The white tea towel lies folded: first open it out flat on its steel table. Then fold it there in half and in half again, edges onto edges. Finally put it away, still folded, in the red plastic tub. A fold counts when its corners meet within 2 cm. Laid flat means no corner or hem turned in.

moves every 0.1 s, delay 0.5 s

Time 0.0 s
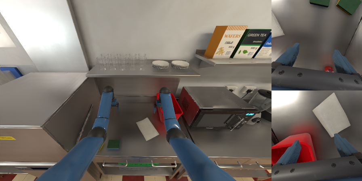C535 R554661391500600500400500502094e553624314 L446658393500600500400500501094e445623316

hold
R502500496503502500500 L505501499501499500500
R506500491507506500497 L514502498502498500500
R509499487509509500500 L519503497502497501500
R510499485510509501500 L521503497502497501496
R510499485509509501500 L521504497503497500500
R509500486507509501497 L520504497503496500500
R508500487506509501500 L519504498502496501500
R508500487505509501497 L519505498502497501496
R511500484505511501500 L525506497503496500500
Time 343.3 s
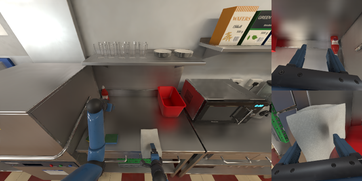C535 R530697328501557582501418557089e569655211 L449623372503573568402491515056e446648290

R500495495
R500496496501500500483
R500496497
R500497498
hold
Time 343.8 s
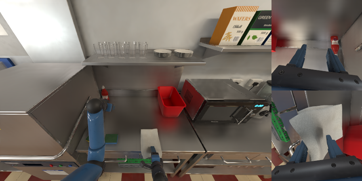C535 R530693325501557582501418557046e571654210 L449623372503573568402491515056e446648290

R500500499500500500496
R500500500500500500490
R500500500
R500500499500500500490
R500500498500500500490
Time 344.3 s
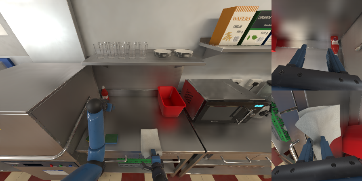C535 R530691323501557582501418557024e573653209 L449623372503573568402491515056e446648290

R500500498500500500490
hold
R500500500
hold
hold
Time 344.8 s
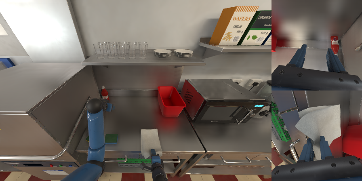C535 R530691323501557582501418557022e573653208 L449623372503573568402491515056e446648290

R500497502500500500514
R500493503500500500524
R500491503504501500500
R500491502508501499526
R500492500510500499500
R500491500511499500500
R500491500510500500500
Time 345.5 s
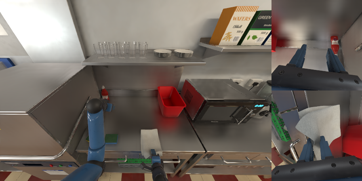C535 R530690323501557582501418557022e573653208 L449623372503573568402491515056e446648290

R500492500509500500500
R500494500
hold
hold
hold
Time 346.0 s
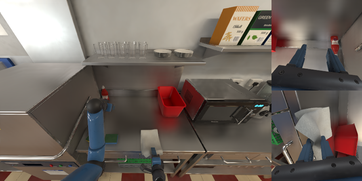C535 R530686324502543590500410543032e576651208 L449623372503573568402491515056e446648290

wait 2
L513511499497507503500
L526522498494513506500
R500500500 L530525497493515507500
L530524497493515508500
L530524497493515508500
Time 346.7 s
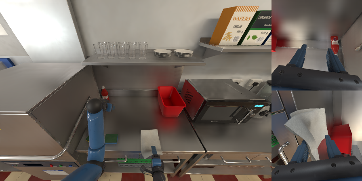C535 R530684324502538593500407538048e578651208 L449623372503573568402491515056e446648290

L530524497493515507500
L529524497493515507500
L529524497493516507500
L529524497493516506500
L529523497494515506496
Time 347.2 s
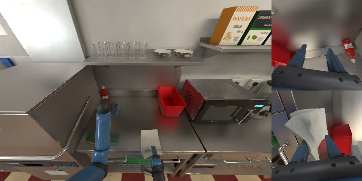C535 R530684324502538593500407538048e578651208 L463635371509581558410482540056e450649287

L529522497494515507500
L528521497493515507491
L527520497492515506500
L526520497492515505495
L527519498492516505500
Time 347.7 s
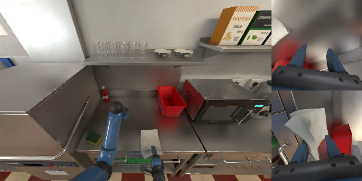C535 R530684324502538593500407538048e578651208 L480649370513589543429478567056e456649286

L526519498493516506496
L526518497493515506500
L526518497493515505495
L526518497493515505500
L526519497492515506495
